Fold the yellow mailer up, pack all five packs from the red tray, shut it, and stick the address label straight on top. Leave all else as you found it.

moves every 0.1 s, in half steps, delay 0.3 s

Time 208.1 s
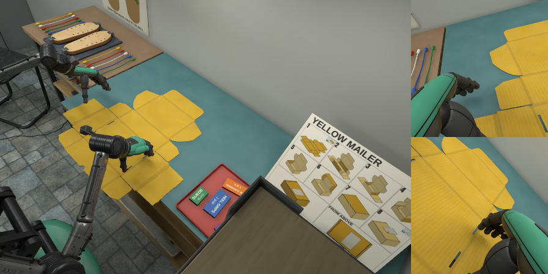C550 R455692385499600497550503586080t515499624i521594625m504594625r488595622l473594607e431677289 L409687459529591470450488414096t515512623i521395625m503394625r487393622l472396602e306664423

R465522513503492499500 L524494518479478482500
R466522512502494501500 L525492521479480482500
R470518509500496500500 L522492521476482482500
R477514509500496500500 L518496521472484484500
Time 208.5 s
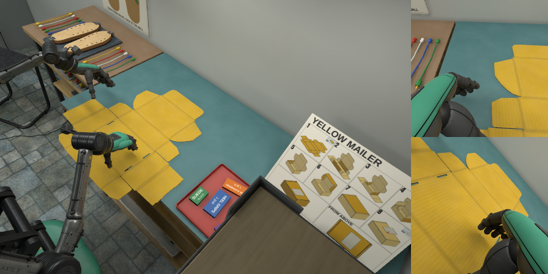C550 R442694390500600499542501591080t515499624i521594625m504594625r488595622l473594607e428679290 L415684462547581464464480409096t515512623i521395625m503393625r487393622l472396602e309666421

R488512507 L510496521470488488500
R496510502 L506498520468492491500
R500508500 L505498522465494492500
R502506501 L505500522465494492500
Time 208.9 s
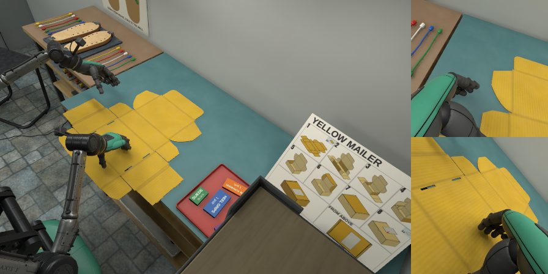C550 R436698392500600500539500592080t515499624i521594625m504594625r488595622l473594607e425681291 L420682466562566457473467410096t515512623i521395625m503393625r487393622l472396602e315667419

R502506501 L503500521466494490500
R500506500501500498500 L503500521466496490500
R498508499504500498500 L504500519467496493500
R499508497506500494500 L506498520467494493500
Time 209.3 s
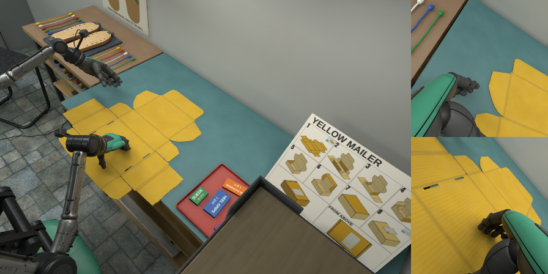C550 R436700393500600500538500592080t515499624i521594625m504594625r488595622l473594607e425681291 L421681470567552447475449418096t515512623i521395625m503393625r487393622l472396602e321665421

R499510494513500487500 L509500520465494492500
R497510493519500481500t500501500m500502501 L510498518466494490500
R497510493523500479500 L509498515466494490500
R496512495526500478500m500502501 L511498516467494493500
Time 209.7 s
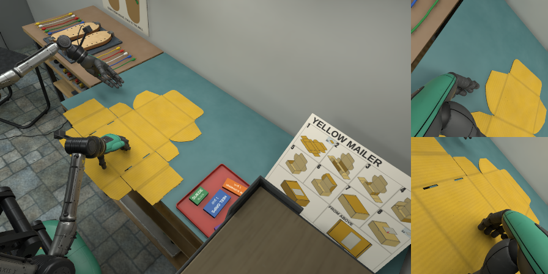C550 R436700393502600502538497592080t515499624i521594625m504593625r488595622l473594607e424682289 L423681474572532439474431433096t515512623i521395625m503393625r487393622l472396602e327662423

R496512495526500478500m500502500 L511498516467496493500
R498512496523500479500t500502500 L517498511468496491500
R499510497514500485500t500503500m500502500 L536498485480496494500
R501508498 L560500455491498499500
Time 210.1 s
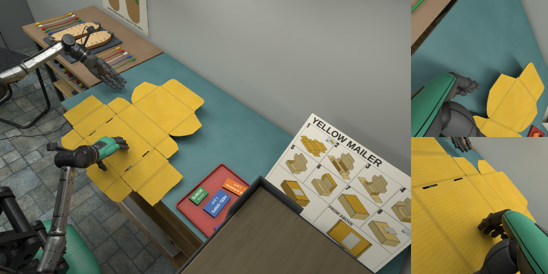C550 R435701392518596520536475590081t515498624i521594625m504594626r488595622l473594607e420683279 L425679478577508436470416454096t515512623i521395625m503393625r487393622l472396602e335655425

L568500442
R504506500500500500500 L572498439
L574500436
R503506502499500502500t499503501 L569502437
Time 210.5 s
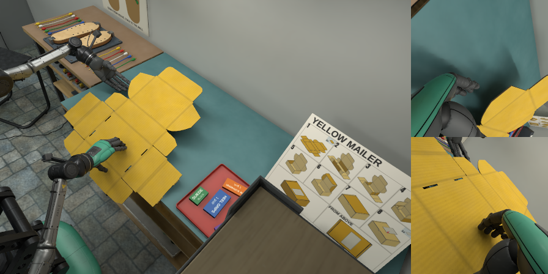C550 R435702392528591530533462586081t515498624i521594625m504595625r488595622l473594607e416683273 L432678475578494437467411468096t515512623i521395625m503393625r487393622l472396602e341651425

R507506504488500511500 L540500459502500497500
R510504506477500521500t499504501 L510496485503502492500
R509506508471500524500 L495496497502504489500
R509508508469500526500m499501501 L493496496505504489500
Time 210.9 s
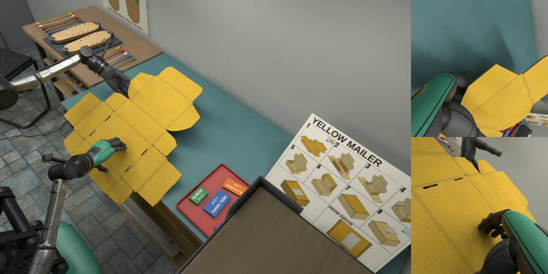C550 R435702392527591530533462586081t515498624i521594625m504595625r488595622l473594607e416683273 L448678461578494438468411468096t515512623i521395625m503393625r487393622l472396602e346657418

R508514505468500527500m499501501 L492492495506502487500
R507518504468500524500t500501500 L489490495505504484500
R503522502474500519500t500498500m499502502 L482488491508508479500i500498499
R503522499482500513500i501501500 L478488486513510473500e476526489
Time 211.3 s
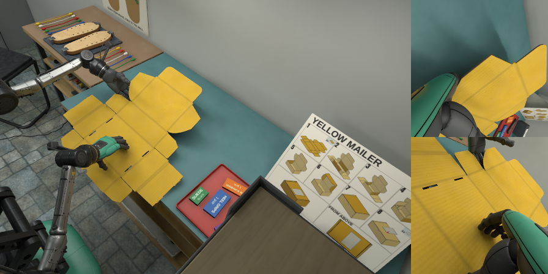C550 R436701393513598514537482591078t514501625i521594626m504594624r488595622l473594607e422682282 L448677458576491435461414466096t515512623i521395625m503393625r487393622l472396602e345660416

Rt501497499 L477486483516510472500
L474486481519512474500
R499524497491500504500m500503502 L472488477522516476500
L468490475526516481500e474514496
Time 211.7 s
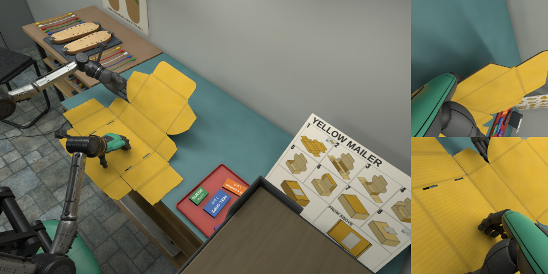C550 R436700393501600502538498593077t514501625i520594625m504594624r488595622l472595607e424681290 L444674456571484432449422464096t515512623i521394624m503393625r487393622l472395602e341665414

Rm500503503 L468488472530516483500e469516497
L466488471530514486500i500497499
Rt500501501m500504503 L465492461531506492500
L464494453534500495500
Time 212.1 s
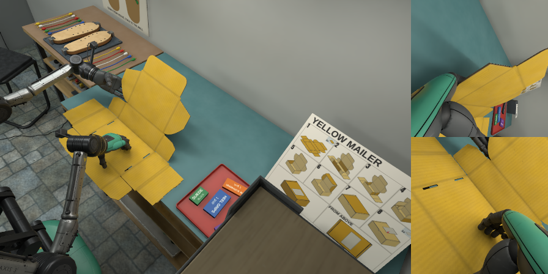C550 R436700393501600501538499593080t515499624i521594625m504594624r488595622l472595607e425681291 L437671450560484421430442459096t515512623i521395624m503393625r487393622l472395602e337669412

Rt500501500 L469496459535504494500
Rm500505503 L475500472533510493500i499501500m501501500
Rm501505502 L484506485533514493500r499502501
L488510490531516492500r499503501
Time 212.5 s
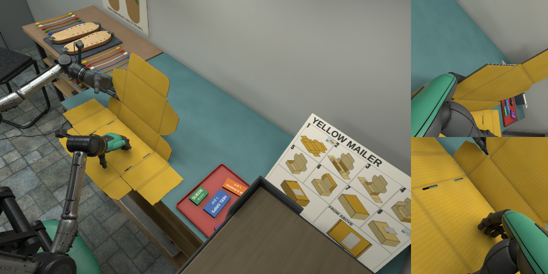C550 R436700393501600501538499593080t515499625i521595625m504593625r488595622l472595607e425681291 L429669442555500416424458450096t515512623i521392623m504393625r488392621l472395602e327675408

L488510492531516492500i500501500m500502500
Rm500506502 L488510492531516492500
L488508490531516492500m499503501
L488508490531518492500r500502500
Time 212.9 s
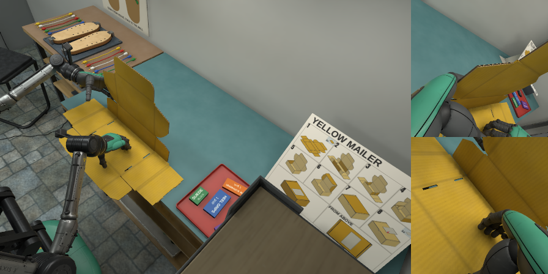C550 R436700393501600501538498593079t515500624i521595625m504593625r488595622l472595607e424681291 L424671437548518414417477449096t515512623i521393624m505392625r487392621l472395602e323677407

Rm500506502 L488510490531518492500i500501501r501500500
Rm501507502 L490510489531516492500
L488512485532518494500i500503501m499502500
L486516481531522496500
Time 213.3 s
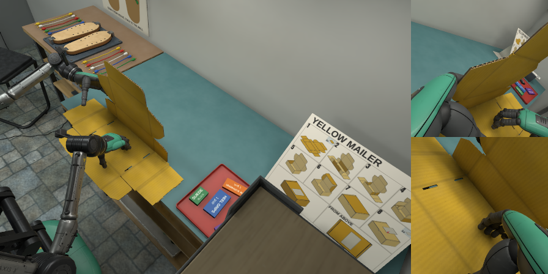C550 R436700393501600501538498592080t515500624i521595625m504594625r488595622l472595607e424681291 L420673435539536415410494456096t515512623i521394623m504393625r487394622l472395602e321676408

L483518482530524498500
L481518485527524498500
Rm500507502 L484518488527526498500
L488518490525526497500
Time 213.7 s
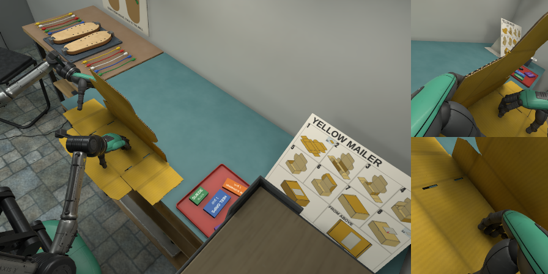C550 R436700393501600501538498592080t515500624i521595625m504594625r488595622l472595607e424681291 L417676431531553421405509469096t515512623i521394624m504394625r488393622l472395602e319676409

L487520491525526497500i500503501
L488518492523524498500i500504501
Rm500508502 L498506499504508500500i500505501m501500500
L509494508489492502500i500506502
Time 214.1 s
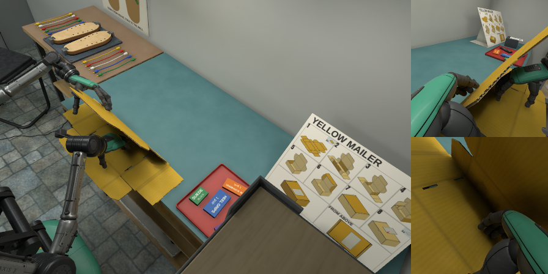C550 R436700393501600501538498592080t515500624i521595625m504594625r488595622l472595607e424681291 L412680428519568429402516490096t515512623i521395624m503395625r488393622l472395602e318675411

L509494508489490502500m500499500
Li500505501m500499500
Li500505501
Li500505501
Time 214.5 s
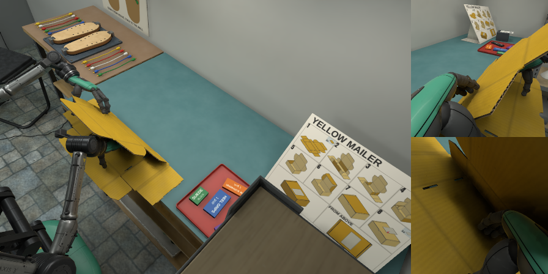C550 R436700393501600501538498592080t515500624i521595625m504594625r488595622l472595607e424681291 L411681428514572432401517497096t515512623i521398625m504395625r488394622l472395602e318674412

L502500504497498501500i499507502
L511494509489488502500
L519488519479478503500
L527484536473474504500i500501500
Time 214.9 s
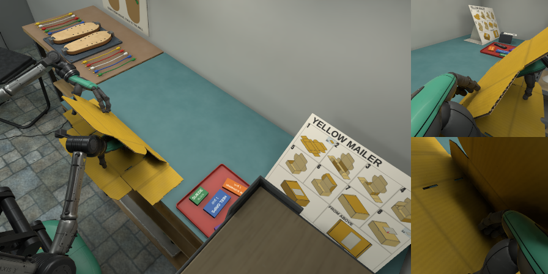C550 R436700393501600501538498592080t515500624i521595625m504594625r488595622l472595607e424681291 L411681428516571431402517495096t515512623i521400626m504394625r488394622l472395602e318674412

L532486554473476504500i500499499
L533502575477480502500i500498499
Rm501508501 L525518592483486501500i500501500
L501520595492486502500
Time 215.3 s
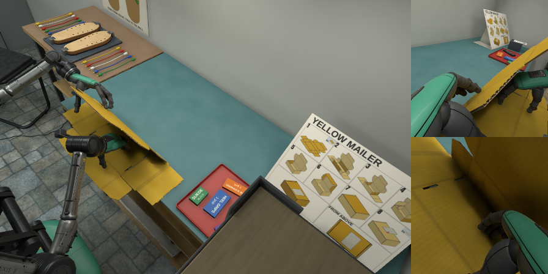C550 R436700393501600501538498592080t515500624i521595625m504594625r488595622l472595607e424681291 L415678431524562425403513480096t515512623i521405627m504394625r488394622l472395602e320674411

L473516590501484503500i500502501
L446506582509484501500
Rm500509502 L431498570513484499500i500500501
L451496543510488499500i500492498
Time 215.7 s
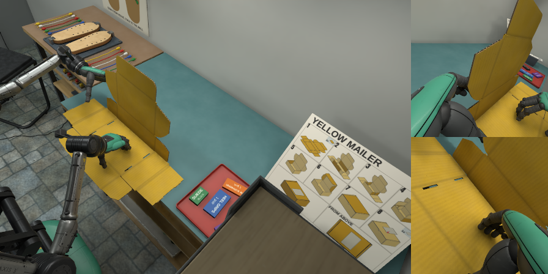C550 R436700393501600501538498592080t515500624i521595625m504594625r488595622l472595607e424681291 L419679449532552421406508467096t515512623i521404626m504394625r488394622l472395602e327668417

Li500490497
R501524498
L505504503
hold
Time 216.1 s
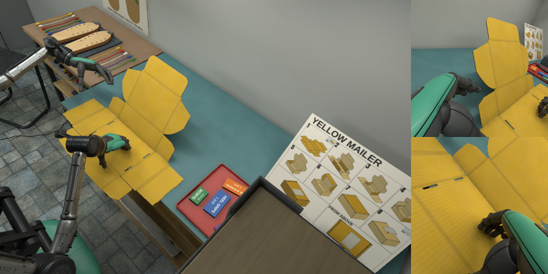C550 R436700393501600501538499592080t515500624i521595625m504595625r488595622l472595607e424681291 L407679463541557429410511457096t515512623i521403627m504394625r488394622l472395602e320667420

R499522497491498506500t500498500i500501500m500510502r500502500l500502499 L500502500502502501500t500497501i500507501m500503500r500502500l500502501
R499504490500490512500 L494506484512506503500t500492501i500513501m500508500r500508500l500506503
R496484483508480517500m500510501 L485510467526510504500t500489501i500515501m500512500r500511500l500508504
R496466481516474520500m501507500 L480512457532512506500t500488500i500513500m500512500r500511500
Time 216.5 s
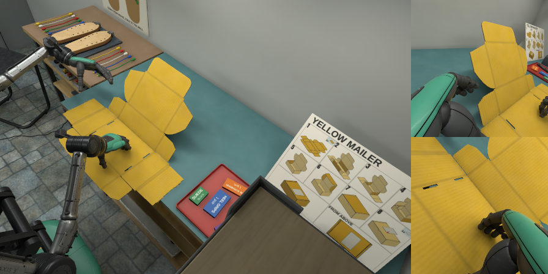C550 R436700393501600501538499592080t515500624i521595625m504595625r488595622l472595607e425681290 L408679463541557429410511457096t515512623i521395624m504394625r488394622l472395602e320667420

R494452480520474517500m500496499 L478510453533512504500t500488500i500512500m500512500r500511500l500504502
R489462476522478514500m500492499 L490510456530516505500t500488500i500512500m500512500r500511500l501507503
R486478474525482513500 L508508462529520507500t500486500i501512500m500512500r500511500l501512503
R484490473526484512500m500496499e490494437 L520508468529522507500t500488500i501512500m500512500r500511500l500516502
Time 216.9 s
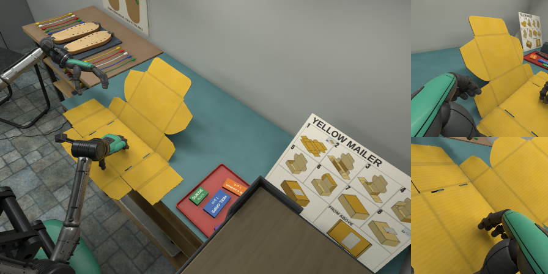C550 R435697391492599508527495596088t515498624i521596625m504605627r487597622l473595607e426680285 L405681457535569437408514465077t515501624i521411625m504406625r488405622l472403606e314670417

R486494474525484509500 L527508470529522507500t500489500i500510500m500512500r500512500l500513500
R483496475526484507500 L529508469526522507500t500491500i500505500m500512500r499512500l500510500
R483496475527486510500 L528508468526522507500t500491500i500503500m500505500r500505500
R484496473527486510500 L528510468529522507500t500498500m500504500r500506500l500505500
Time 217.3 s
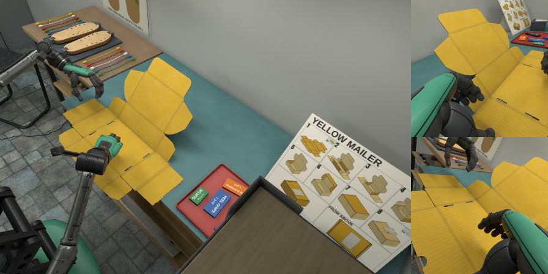C550 R432691386481595523513479597084t515498624i521596625m504597625r487597622l473595607e425679273 L405684449524583450403517481047t515485624i521426625m504421625r488418622l473416610e311671416

R484496473525486509500 L526510467529522507500t500497500l500504500
R484496473525486509500 L526510467529522507500i500502500l500504500
R486496474525486509500 L528510468529522507500t500493498i500504499m500503499l500502500
R488500474528490508500 L527510470525520509500t500499500i500501500m500501500
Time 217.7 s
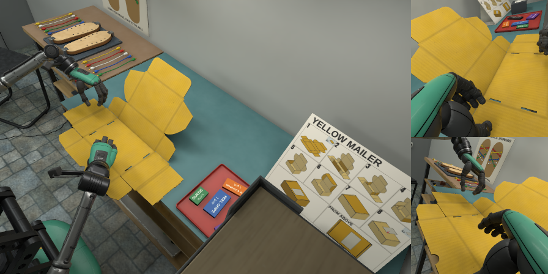C550 R428689381472588539504460592083t515498624i521596625m504596625r487597622l473595607e421677261 L410686443512593466401513501029t515476624i521432625m504431625r488429622l473427609e315670417

R490504475531496508500 L527510470521518511500i500498500
R493510477532504506500 L529512469519514512500m500499500
R497516479532512506500 L529516469515512514500
R499518480532514506500 L531518470512510515500
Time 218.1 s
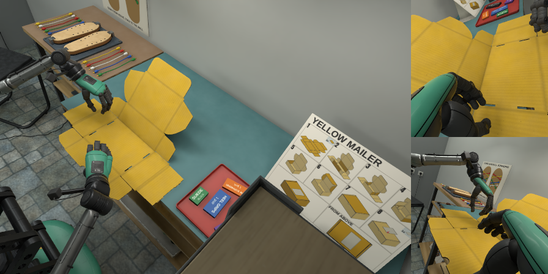C550 R424688376463577553499443582083t515498624i521596625m504596625r487597622l473595607e415676254 L416689437503599485402505519022t515472623i521435625m504434625r488432622l473430609e319668418

R501518479532516506500 L533518471512510515500
R501520479532516506500 L533518471512510515500
R500522481532516506500 L529518473510510514500
R501526487524512503500e453506522 L522524481508508510500
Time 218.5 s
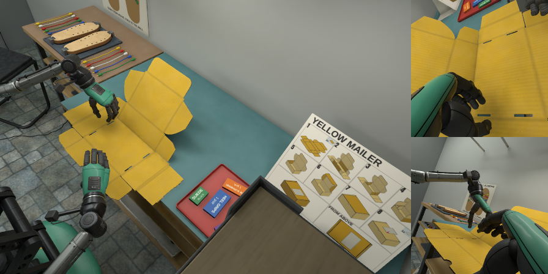C550 R424690371465560572507425566083t515498624i521596625m504596625r487597622l473595607e397680252 L422692431492600497404493528026t515474624i521432625m504433625r488432622l473430609e327667418

R507530497515508502500e491504513 L513530487507504507500
R517526511e515510517 L504530493
R524518522e525514523 L499526497
R522494526498496499500 L494522501499502502500
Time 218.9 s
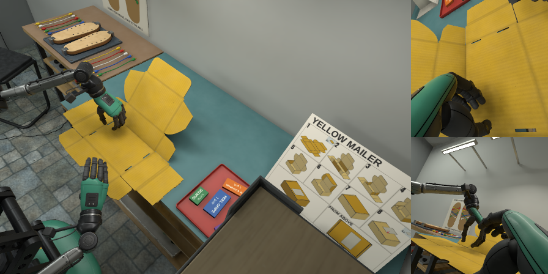C550 R424694368472541587517413546083t515498624i521596625m504596625r487597622l473595607e381682256 L427697426482598506408481534026t515474624i521432625m504433625r488432622l473430609e336664417

R516470527494494498500e534506510 L492522502
R510462525485486498500e552500497 Li500496502m500498501
R505464522479478496500e579492488
R504466524477474495500 Li500494503
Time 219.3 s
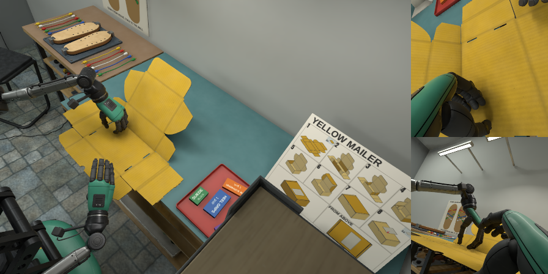C550 R428697371472538588517412544083t515498624i521596625m504596625r487597622l473595607e385684260 L428700424481598508408480534024t515474624i521436624m504434624r488432622l473430609e337665416

R504468527475472494500t497505501 Lm499497502
R507470530474472496500t496506501 Li501493503
R512472534474474496500t495507501 Li502492502
R513474535475474494500t494508502 L492524502500500504500i502491502m500497501
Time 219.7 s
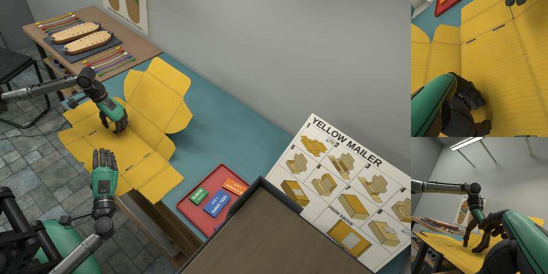C550 R429691375463548579510417555087t518494623i521596625m504596625r487597622l473595607e400683259 L428699425482598507408480535024t515474624i520436624m504434624r488432622l473430609e336665416

R514476537474476493500t494509502 Li502490502
R517482540473492487500t493510502 Lm500496501
R521488542473506483500t493511501 Li502489502
R521494542475514479500t492511501 Li502488502
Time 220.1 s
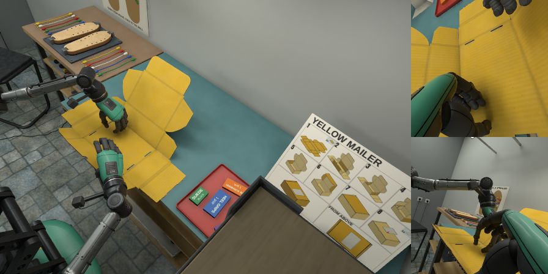C550 R430685380449565557493431572088t518493623i521596625m504596625r487597622l473595607e421678263 L428699425482598508408481534024t515474624i520436625m504434625r488432622l473430609e336665416

R521498542476514478500t492510501 Li502488502
R524504541476516478500 Li502488502
R528510542476516478500 Li502487502m500497502
R529512540477518476500t497504500
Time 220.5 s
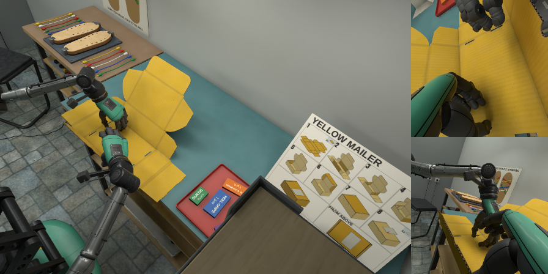C550 R434682387457580542487449585083t516498625i521596625m504596625r487597622l473595607e434672270 L428699425482598508408481534025t515474624i521436625m504433625r488432622l473430609e336665416

R528514537480520475500t497502499 Li502486503
R526518531479520477500t497501499 Lm500497502
R519518522478518479500t497500499 Li502486503
R506514506476516482500t496499499 Li502485502
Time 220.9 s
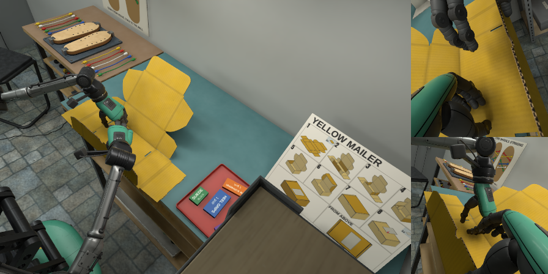C550 R440684395476592530491467594079t514502625i521596625m504596625r487597622l473595607e441668278 L428699425482598508408481534025t515474624i521435625m504432625r488432622l473430609e336665416

R494512491472516484500t495498500 Li502485502
R482516484469516490500t496498500
R475522479468516494500t497499500 Li502484502
R470536473469518499500
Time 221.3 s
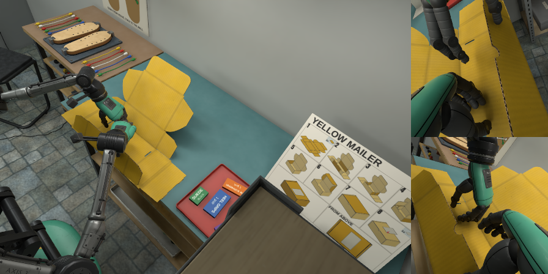C550 R444687398494599515501485599080t515501624i521596625m504596625r487597622l473595607e444666286 L428699425482598508408481534026t515474624i521435625m504432625r488432622l473430609e336665416

R466550471473518502500t500501500
R477552480482510503500 Li502483503
R492544495t502500500
R500526500 Li501482502
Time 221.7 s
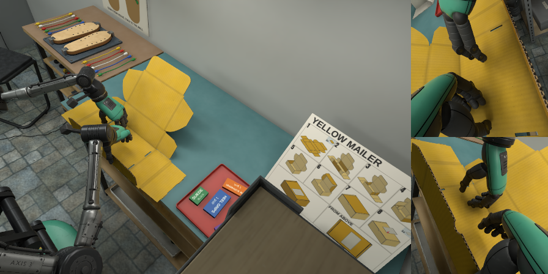C550 R439692392499600493514507599083t511498624i521596625m504596625r487597622l473595607e444666291 L428699425482598508408481535026t515474624i521435625m504432625r488432622l473430609e336665416

R501522498t502501501 Lm499499501
Ri500502500m500502501
Rt502501501
R502520501 Li502482502m500499501
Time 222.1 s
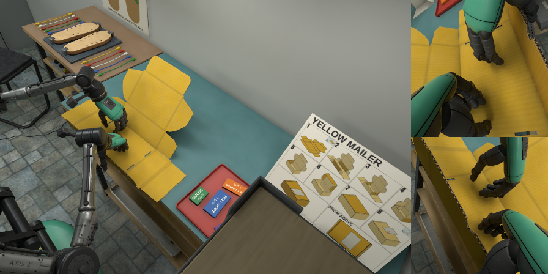C550 R435699390498599487519513597083t513497624i521595625m504595625r487597622l473595607e442668291 L428699425482598508408481534026t515474624i521434626m504431626r488432622l473430609e336665416

Rt501501500 L496522500498498506500t500502500i502479502m501496501r500497500l500498500
R502522501 L493506503492486505500
R500524500i500503499m501503501 L490486505488472504500i502479501l500498500
R498526499i500504499m501504501 L491472511486466500500m500499500
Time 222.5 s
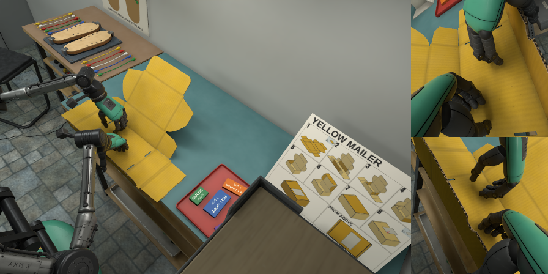C550 R435699389498599488519512597083t515497625i521595626m504595625r487597622l473595607e442668290 L428699425482598508408481534026t515474624i521434625m503432625r488432622l473430609e336665416

R499528497m501505501 L489464517487466499500i500504499m500501499
Ri500505500 L483474523484468499500i499514499m500502499
Rm501506502 L477488528481468497500i498515499
Ri500505500 L474494533479468496500i499510499
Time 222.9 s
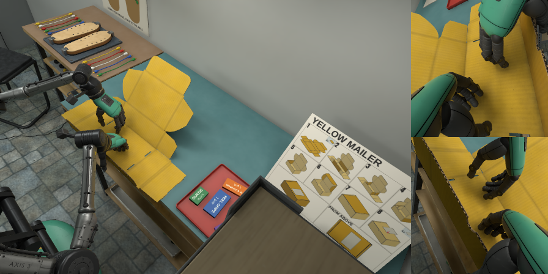C550 R435699390498599489519511598081t515497625i521594625m504594625r487597622l473595607e442669290 L426696425481598498404482520040t515476624i523413626m504428626r488429622l473428609e334666416

Ri500506499 L473494535479470496500
Rm501507501 L473496535481470497500
Rt500501499i500507498 L473498535481470497500
L474496533482470495500
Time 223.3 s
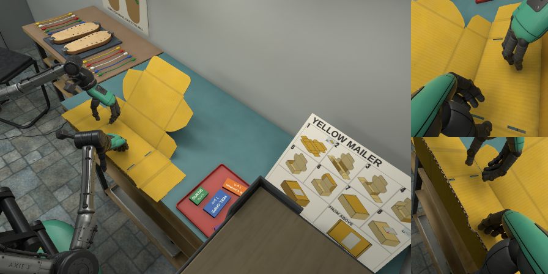C550 R435699390498599489519511598082t515498625i521594626m504594625r487597622l473595607e441669290 L422692429485597483401485501033t515476624i521427626m504430625r488429622l473428609e329667417

Ri500505498m501508501 L472498532482468495500
Rt499500500i500499500 L474498533479468496500
Ri500496501m501510502 L476498537480470494500
Rm501510502 L485502542483470494500
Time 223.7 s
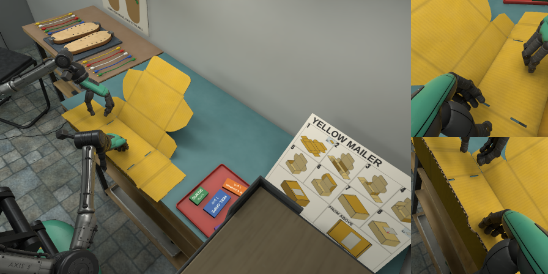C550 R435699390499599489519511598083t516498624i521600625m504594624r487597622l473595607e441669290 L415690436496593465403487478031t515476624i521430625m504430625r488429622l473428609e322669416

Rt499500501i500496501m501511502 L493508545485468493500
Ri500495501 L495510544487468491500
Rm501512502 L495512544488468490500
Ri500495501m501513502 L496512547486466489500
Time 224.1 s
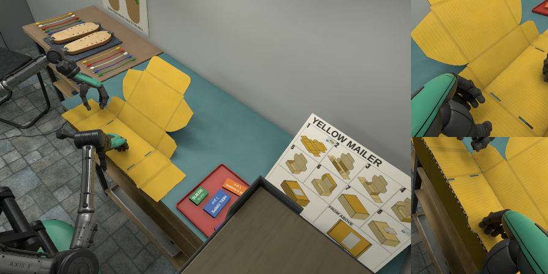C550 R435699390499599489519511598084t515498624i521600625m504594624r487597622l473595607e441669290 L411689442508588453409487460031t515476624i521430625m504430625r488429622l473428609e317671415

L498512548485466490500
Rm500513502 L499510547487468491500
Rm500514501 L504510545487470491500
L534510550489480495500
